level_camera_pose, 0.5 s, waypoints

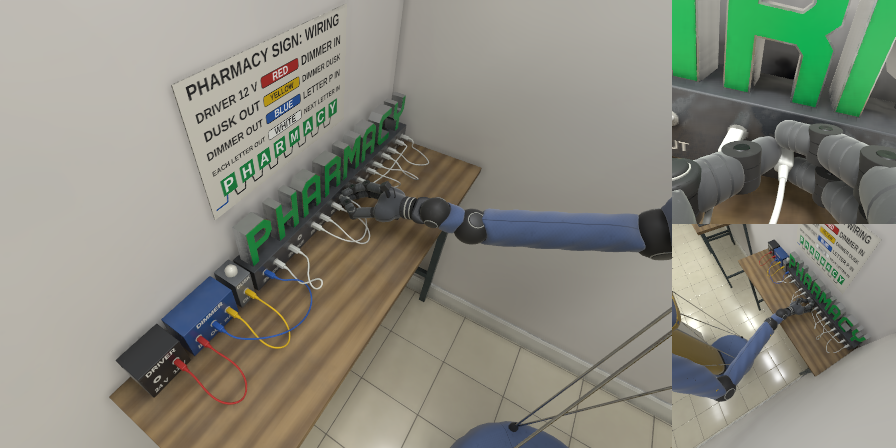R 42 735 812, -82 27 51, 49 -14 86, 0, tips 0 -13 175, 15 3 174, -15 12 178. Base. Camera 1608, 1 72 69, 100 -1 0
R510684453418527551549486586000t500500500i500500500m500500500 B500500500

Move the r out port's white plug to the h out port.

R512684452t500513494i500496498m500486495
